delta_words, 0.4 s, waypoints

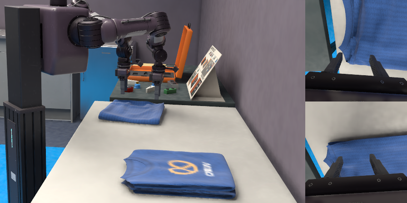R 47 502 2020, 0 100 -1, -13 -1 -99, 66. L -129 502 2109, 2 100 1, -12 1 -99, 66. Base. Camera 1387, 1 26 97, 100 -4 0

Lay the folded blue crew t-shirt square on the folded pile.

R right 15 down 14 away 51 tipaway 0 L left 27 down 15 near 2 tipleft 1 B500500500
